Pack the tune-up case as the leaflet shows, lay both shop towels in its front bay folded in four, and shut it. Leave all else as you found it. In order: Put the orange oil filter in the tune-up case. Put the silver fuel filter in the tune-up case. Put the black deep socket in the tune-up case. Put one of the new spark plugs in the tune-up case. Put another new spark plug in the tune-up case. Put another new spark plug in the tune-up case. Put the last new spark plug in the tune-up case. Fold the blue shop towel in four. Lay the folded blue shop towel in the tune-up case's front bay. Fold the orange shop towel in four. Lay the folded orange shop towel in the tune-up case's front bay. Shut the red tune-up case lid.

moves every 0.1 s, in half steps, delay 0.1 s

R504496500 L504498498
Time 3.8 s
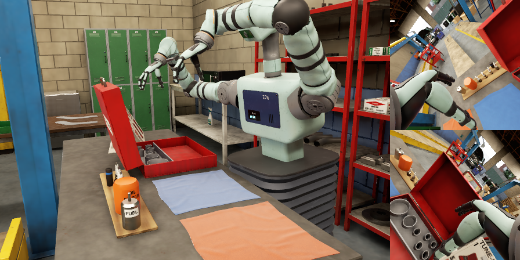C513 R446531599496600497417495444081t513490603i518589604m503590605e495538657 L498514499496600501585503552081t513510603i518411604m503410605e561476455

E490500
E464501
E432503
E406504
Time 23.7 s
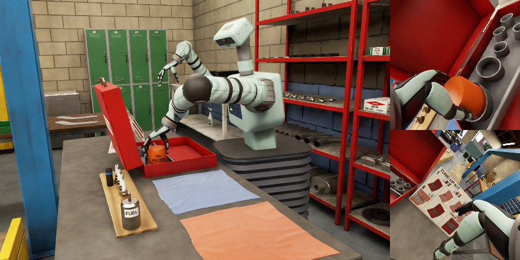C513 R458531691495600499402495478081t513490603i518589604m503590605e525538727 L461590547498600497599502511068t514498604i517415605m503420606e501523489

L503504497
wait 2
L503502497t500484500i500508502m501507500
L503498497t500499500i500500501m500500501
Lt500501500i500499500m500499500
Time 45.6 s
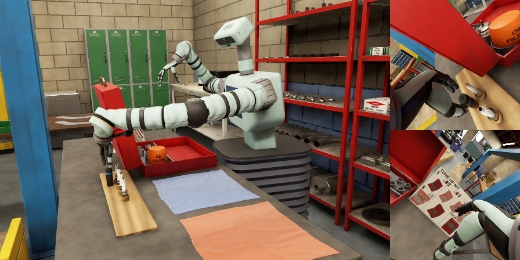C513 R458531691495600499402495478081t513490603i518589604m503590605e525538727 L415589510504600506546503411038t513486604i518435606m504435605e498542492

L504518500
L504518500
L503514499
L502506501
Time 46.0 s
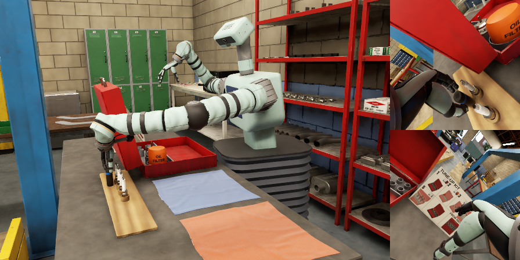C513 R458531691495600499402495478081t513490603i518589604m503590605e525538727 L415593510504600506546503411038t513486604i518435606m504435605e499545493

L504500502
hold
hold
Lt500498500i500503500m500502500
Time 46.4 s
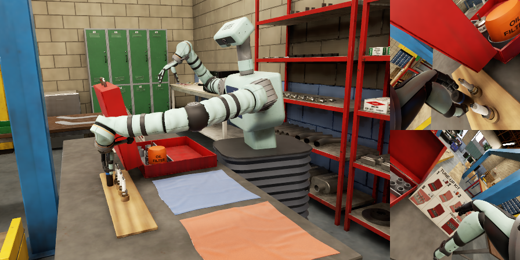C513 R458531691495600499402495478081t513490603i518589604m503590605e525538727 L415595510504600506546503411038t513486604i518435606m504435605e498545493

Lt500495500i500505500m500505500
Li500505500
Lt500496500i500506500m500505500
Lt500496500i500506500m500505500
Li500506500m500505500
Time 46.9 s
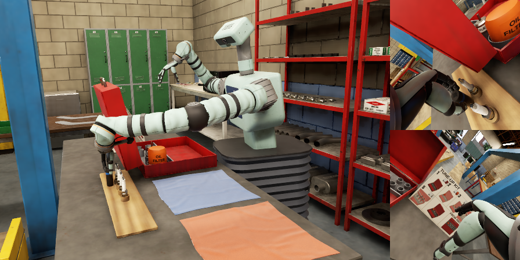C513 R458531691495600499402495478081t513490603i518589604m503590605e525538727 L415595510504600506546503411028t513482604i518441606m504440605e498545493

Lt500497500i500506500m500505500
Lt500496500i500506500m500505500
Lt500496500i500506500m500505500
Lt500499500i500502499m499500500
